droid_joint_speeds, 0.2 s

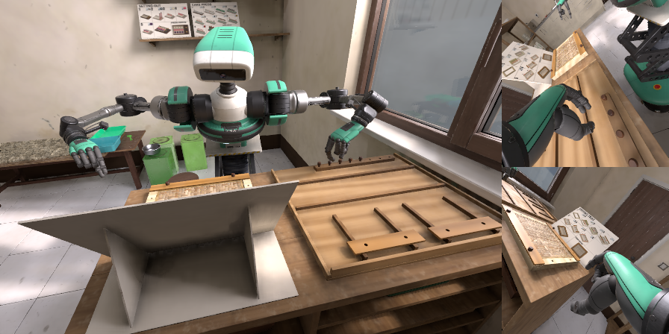R joints 107 122 -87 113 151 -55 -71, 419 -434 113, 36 32 -88, 66 58 48, 50, tips 15 2 124, 15 91 125, 6 44 74, -9 40 66, -21 40 59. L joints 121 107 -91 114 126 -87 -68, 377 388 81, 1 -1 -100, -20 98 -1, 24, tips 15 -27 124, 23 -67 126, 7 -66 125, -10 -41 66, -21 -39 60. Torso joints 107. Base. Camera 1102 19 476, -87 5 -49, 9 100 -4

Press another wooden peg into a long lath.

[0.00, -0.01, 0.00, 0.00, 0.00, 0.00, 0.00, 0.48, 0.000, 0.000, 0.000, 0.000, 0.000, 0.000, 0.000, 0.000, 0.000, 0.000, 0.000, 0.000, 0.000, 0.000, 0.000, -0.08, 0.27, 0.11, -0.46, 0.02, -0.40, -0.51, 0.75, 0.000, 0.000, 0.000, 0.000, 0.000, 0.000, 0.000, 0.000, 0.000, 0.000, 0.000, 0.000, 0.000, 0.000, 0.000, 0.000, 0.000, 0.000, 0.00]
